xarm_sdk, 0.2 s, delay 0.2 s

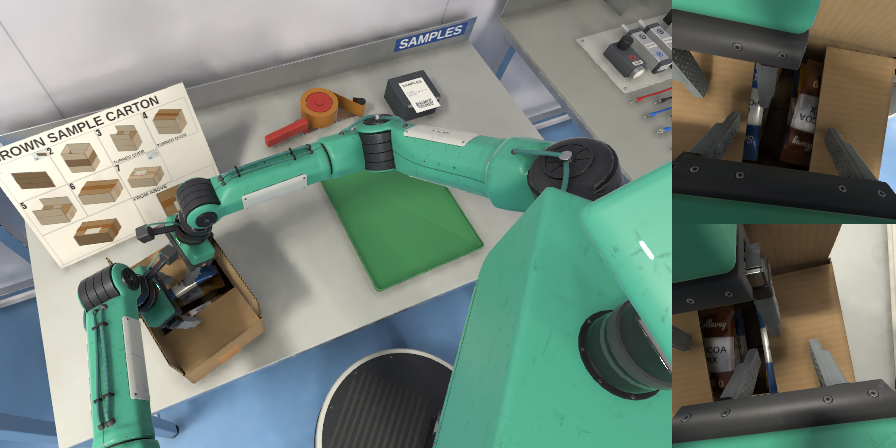R 672 -58 117, 21 35 -91, 86 -51 0, 58. L 638 5 116, -20 -32 -93, -86 51 1, 100. Base. Camera 295 192 1051, 11 -46 -88, -93 -36 7
right.set_servo_cartesian([672.3, -58.0, 117.3, -179.9, -24.1, 59.6])
right.set_gripper_position(449)
left.set_servo_cartesian([638.4, 4.6, 116.3, 179.6, -22.0, -120.6])
left.set_gripper_position(771)
base.move(0.0, 0.0, 0.0)

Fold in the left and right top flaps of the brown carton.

right.set_servo_cartesian([666.5, -69.7, 141.3, -179.8, -24.1, 59.6])
right.set_gripper_position(356)
left.set_servo_cartesian([638.6, 4.2, 114.0, 179.7, -22.0, -120.5])
base.move(0.1, 0.0, 0.0)
